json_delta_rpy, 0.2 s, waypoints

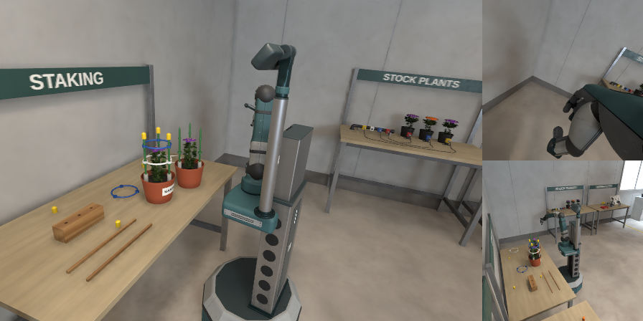R 319 -516 1030, 34 -11 -93, 5 -99 13, 20, tips 17 22 106, 17 71 108, 6 44 74. Base. Camera -343 1072 1461, 39 -84 -38, -89 -45 9

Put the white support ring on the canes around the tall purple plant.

{"arm": {"position": {"x": 41.1, "y": 16.4, "z": -24.4}, "rotation": {"roll": -1.2, "pitch": 3.7, "yaw": 8.0}, "thumb": {"thumb_x": 0.0, "thumb_y": 0.1, "thumb_z": -0.1}, "index": {"index_x": 0.0, "index_y": 0.2, "index_z": 0.1}, "middle": {"middle_x": 0.0, "middle_y": -0.3, "middle_z": 0.0}}}
